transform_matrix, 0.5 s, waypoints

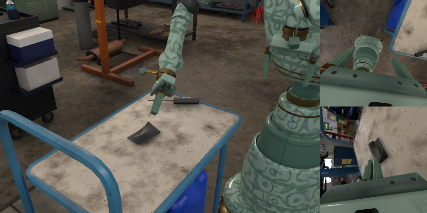R 476 -376 823, 82 24 -52, -28 -64 -72, 5. L 284 -28 968, 0 0 -100, 0 -100 0, 110. Camera 1173 146 1353, -70 -50 -51, -58 81 0
right matrix: 0.505 -0.275 0.818 0.476 -0.734 -0.636 0.239 -0.376 0.454 -0.721 -0.523 0.823; gripper: 0.005
left matrix: 1.000 0.000 0.000 0.284 0.000 -1.000 0.000 -0.028 0.000 0.000 -1.000 0.968; gripper: 0.110

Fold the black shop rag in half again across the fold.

right matrix: 0.531 -0.316 0.786 0.481 -0.679 -0.714 0.171 -0.376 0.507 -0.625 -0.594 0.830; gripper: 0.008
